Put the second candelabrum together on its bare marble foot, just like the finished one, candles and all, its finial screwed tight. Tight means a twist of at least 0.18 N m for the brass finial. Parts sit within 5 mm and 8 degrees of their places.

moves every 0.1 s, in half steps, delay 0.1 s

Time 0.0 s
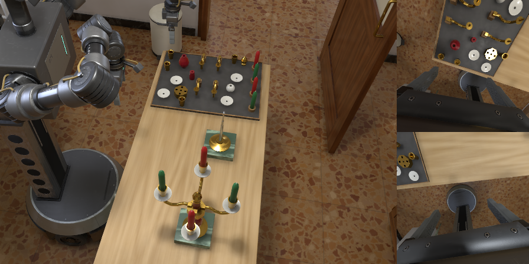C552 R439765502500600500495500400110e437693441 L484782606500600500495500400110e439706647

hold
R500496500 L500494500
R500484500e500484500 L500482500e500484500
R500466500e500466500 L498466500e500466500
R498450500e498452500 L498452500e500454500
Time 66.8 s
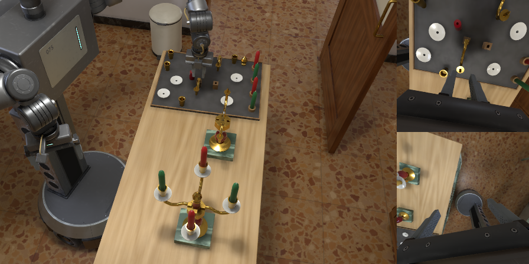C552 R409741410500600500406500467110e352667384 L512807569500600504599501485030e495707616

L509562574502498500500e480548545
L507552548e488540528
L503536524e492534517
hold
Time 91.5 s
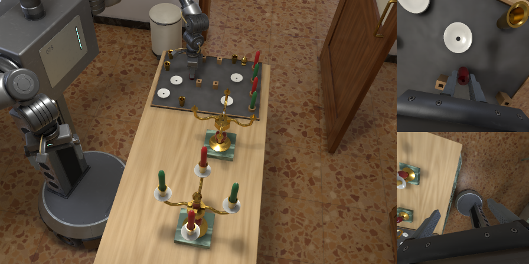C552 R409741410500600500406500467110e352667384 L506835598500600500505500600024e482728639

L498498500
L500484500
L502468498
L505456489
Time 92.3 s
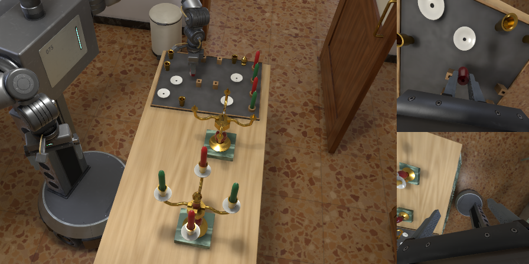C552 R409741410500600500406500467110e352667384 L507824593500600500505500600023e482724640

L503494490
hold
hold
hold
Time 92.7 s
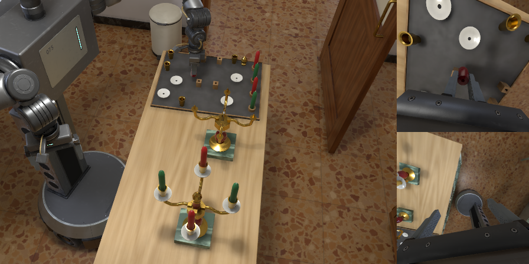C552 R409741410500600500406500467110e352667384 L508823591500600500505500600023e484723637

L510478470
L519458439
L526444413
L527444403e546468423
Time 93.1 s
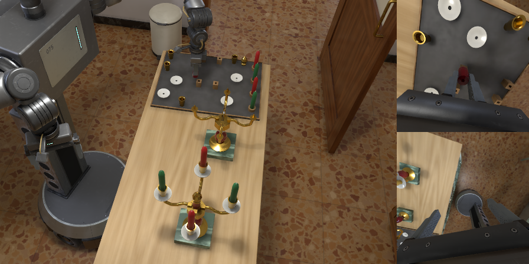C552 R409741410500600500406500467110e352667384 L510817584500600500505500600023e486721634

L528442399e544466415
L528442399e540462413
L528442401e535452404
L530442401e529450405
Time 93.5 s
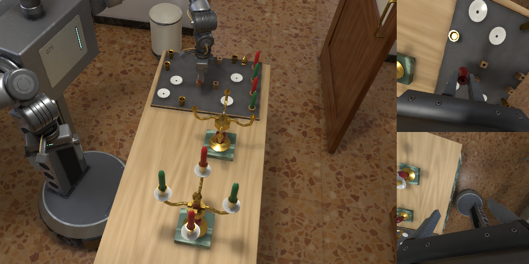C552 R409741410500600500406500467110e352667384 L516806563500600500505500600023e495715618

L530442401e521444404
L530440399e514444401
L530438399e509450396
L528440401e504460400
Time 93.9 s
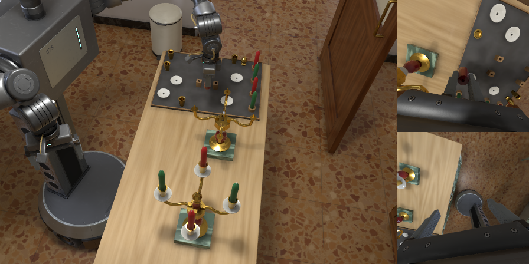C552 R409741410500600500406500467110e352667384 L523792540499600500505500600023e500701592

L528444401e498464399
L528446401e489458393
L528444399e482460387
L528444399
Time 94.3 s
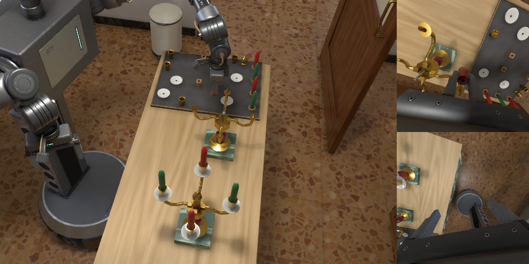C552 R409741410500600500406500467110e352667384 L528783523499600500505500600023e499695576

L530448399
L531458403
L525480422
L516502445
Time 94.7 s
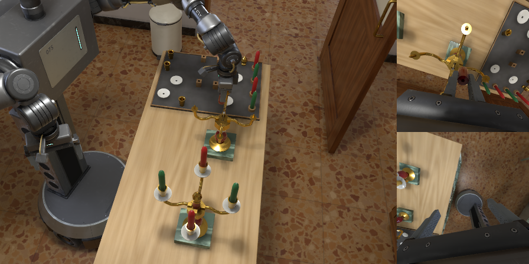C552 R409741410500600500406500467110e352667384 L534773503499600500505500600023e494692551

L510510472
hold
hold
hold
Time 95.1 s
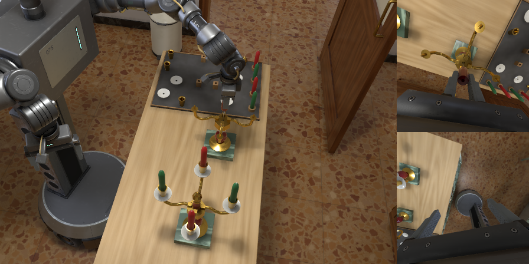C552 R409741409500600500406500467110e352667384 L536774497500600500505500600023e490695540

hold
L500512498
L500526498
L500532500
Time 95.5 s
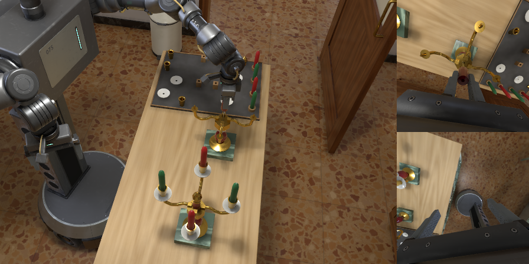C552 R409741409500600500406500467110e352667384 L535776497500600500505500600023e490696540

L501526504
L501526504
L498530502
L500542498
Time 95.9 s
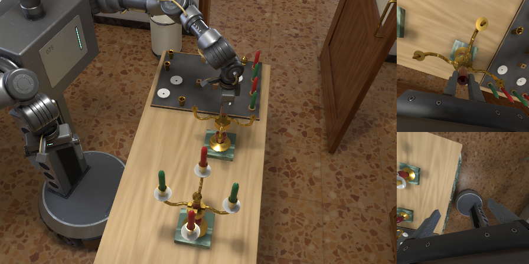C552 R409741410500600500406500467110e352667384 L536782498500600500505500600023e492700541

L500552498
L500548500
L500534500
L500518500
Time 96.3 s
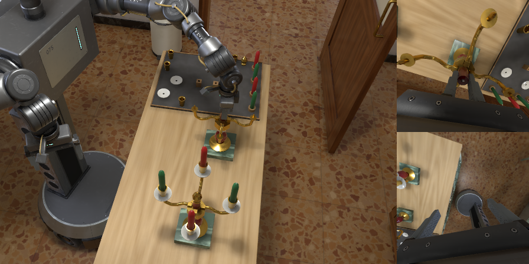C552 R409741409500600500406500467110e352667384 L536791498500600500505500600023e493705541

hold
L498504500
hold
hold
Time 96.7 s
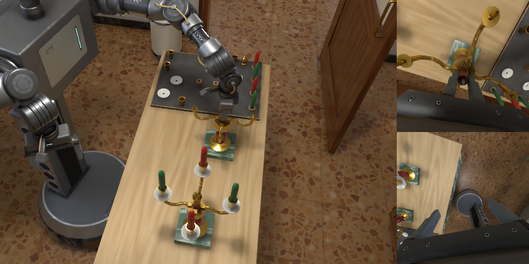C552 R409741410500600500406500467110e352667384 L535792498500600500504500600023e493706541

L500504502500500500517
hold
hold
hold
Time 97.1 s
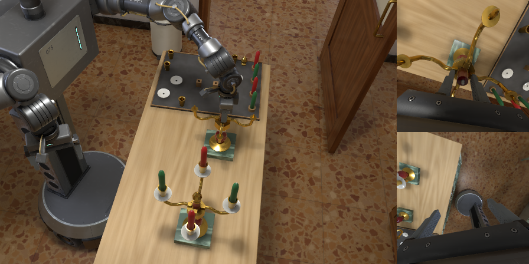C552 R409741410500600500406500467110e352667384 L535792498500600500504500600040e493707541

L500486500
L498462498
L503440510
L512426531
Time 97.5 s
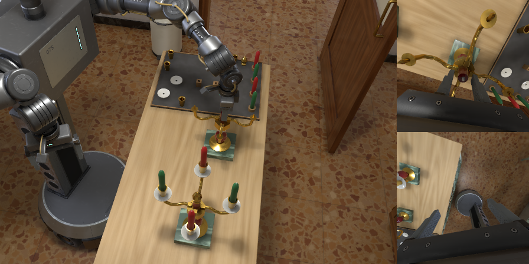C552 R409741410500600500406500467110e352667384 L536786498500600500505500600040e493702542

L529436561500500498504
L543458589499500496500
L552488606499500494500
L552508610501500494500
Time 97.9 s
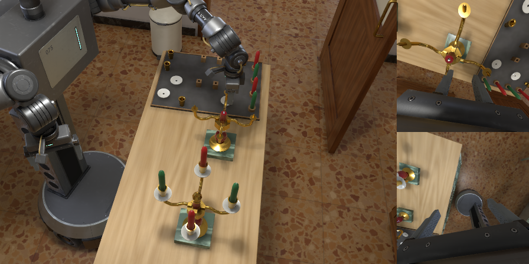C552 R409741409500600500406500467110e352667384 L543777514503600499505501600044e496695555

L548520610501500492500
L544524609501500492500
L542528609499500492500
L540532609499500494500
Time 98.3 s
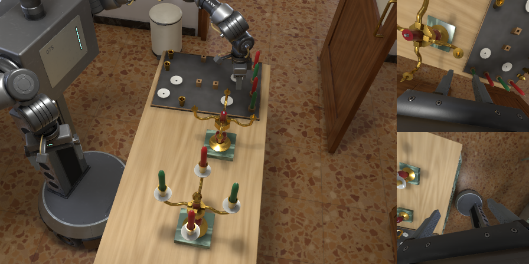C552 R409741410500600500406500467110e352667384 L552781533507600500505500600044e499696569

L538536612499500494500
L536538610501500492500e506532582
L535538606501500492500e501538581
L533536606499500492500
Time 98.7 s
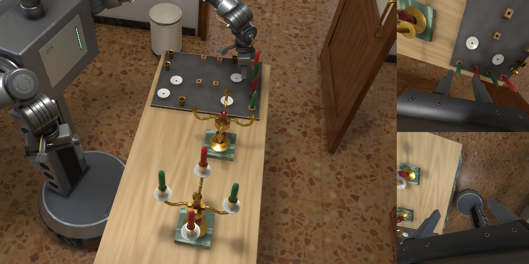C552 R409741410500600500406500467110e352667384 L560789558513599499505500600044e501703589

L531536607499500492500e496538571
L526538607501500492500
L524542608501500492500
L522546608499500492500
